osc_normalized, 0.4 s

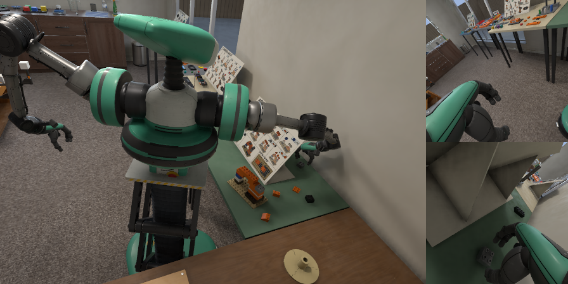R 332 -660 50, 8 -11 -99, 73 68 -2, 50, tips 15 14 124, 24 79 125, 6 79 125, -10 40 66, -21 40 59. L 114 502 143, 3 -17 -98, -100 2 -3, 50, tips 15 -14 124, 24 -79 125, 7 -79 125, -10 -40 66, -21 -39 59. Base. Camera -708 -134 884, 80 -2 -60, 6 -99 11

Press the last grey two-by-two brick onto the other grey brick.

[0.007, 0.000, -0.007, 0.000, 0.000, 0.000, -0.04, 0.000, 0.000, 0.000, 0.000, 0.000, 0.000, 0.000, 0.000, 0.000, 0.000, 0.000, 0.000, 0.000, 0.000, 0.000, 0.000, 0.000, 0.000, 0.000, 0.000, 0.000, -0.05, 0.000, 0.000, 0.000, 0.000, 0.000, 0.000, 0.000, 0.000, 0.000, 0.000, 0.000, 0.000, 0.000, 0.000, 0.000, 0.000, 0.000, 0.000]
